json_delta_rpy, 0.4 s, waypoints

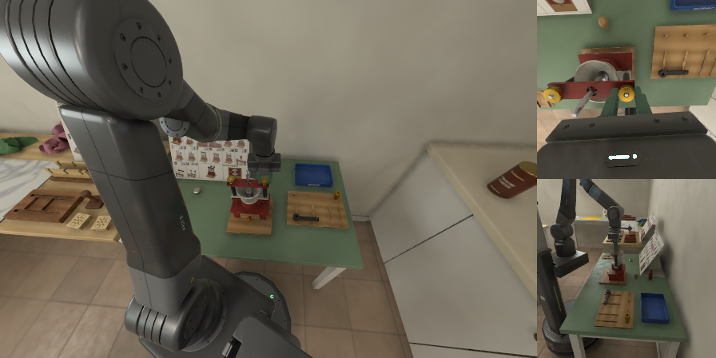R 88 -440 246, 0 0 -100, -89 -46 0, 27. Base. Head -61 50. Camera -133 -69 776, 31 -56 -77, -88 -48 0

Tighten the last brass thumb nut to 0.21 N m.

{"arm": {"position": {"x": -0.2, "y": 0.2, "z": -0.6}, "rotation": {"roll": 0.2, "pitch": 0.0, "yaw": -0.4}, "grip": 0.38}, "base": {"forward": -0.3, "left": 0.0, "turn_left": 0.0}, "head": {"pan": 0.2, "tilt": 0.0}}
